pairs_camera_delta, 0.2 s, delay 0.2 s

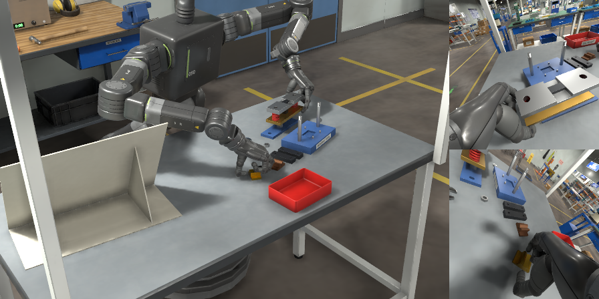R 89 78 1756, 4 88 48, 97 -14 18, 27, tips 16 18 107, 16 76 108, 6 43 74, -10 40 66, -22 39 59. L 255 -149 2090, -22 97 14, -80 -26 54, 32, tips 16 -13 124, 14 -76 125, 6 -45 63, -10 -44 56, -22 -42 51. Base. Camera 909, -4 -88 -47

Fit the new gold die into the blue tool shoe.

R: position x=+1 y=-1 z=+0 grip=-9 thumb thumb_x=+1 thumb_y=+6 thumb_z=-1 index index_x=+1 index_y=-8 index_z=+0 middle middle_x=+0 middle_y=+0 middle_z=-1 ring ring_x=+0 ring_y=+0 ring_z=+0 little little_x=+0 little_y=+0 little_z=-1 | L: position x=+0 y=-1 z=-1 rotation rx=-0.1 ry=+0.0 rz=+0.0 grip=-15 thumb thumb_x=+3 thumb_y=-15 thumb_z=-2 index index_x=+1 index_y=+13 index_z=-2 middle middle_x=+0 middle_y=+0 middle_z=+0 ring ring_x=+0 ring_y=+0 ring_z=+0 little little_x=+0 little_y=+1 little_z=+1 | base forward=+0 left=+0 turn_left=+0.0
